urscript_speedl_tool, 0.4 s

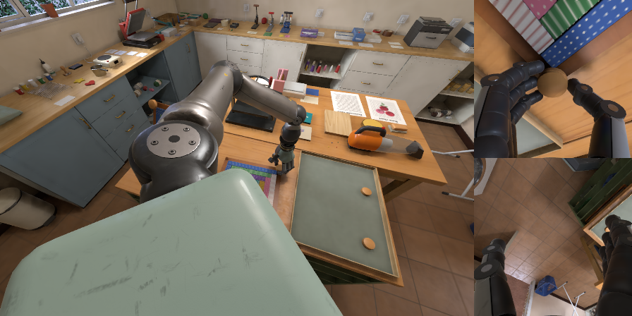R 462 285 -247, 0 100 0, -44 0 90, 126, tips 0 -75 145, 23 74 147, 0 74 147, -23 74 147. L 218 690 481, 2 100 -3, -51 4 86, 36, tips 0 27 145, 23 -20 146, 0 -27 147, -23 -20 146. Base. Head 64 52. Camera 728, 0 79 62, 100 0 0

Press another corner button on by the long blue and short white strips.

speedl(in_tool([0.000, 0.000, 0.000, 0.00, 0.00, 0.00]), a=5) # right
rq_move(0) # right
set_thumb([0.000, 0.000, 0.000]) # right
set_index([0.000, 0.000, 0.000]) # right
set_middle([0.000, 0.000, 0.000]) # right
set_ring([0.000, 0.000, 0.000]) # right
speedl(in_tool([-0.002, 0.002, -0.012, 0.00, 0.00, 0.00]), a=5) # left
rq_move(211) # left
set_thumb([0.000, 0.010, 0.001]) # left
set_index([0.000, -0.006, 0.000]) # left
set_middle([0.000, -0.007, 0.002]) # left
set_ring([0.000, -0.006, 0.000]) # left
set_base([0.000, 0.000, 0.000])
set_head([0.00, 0.00])
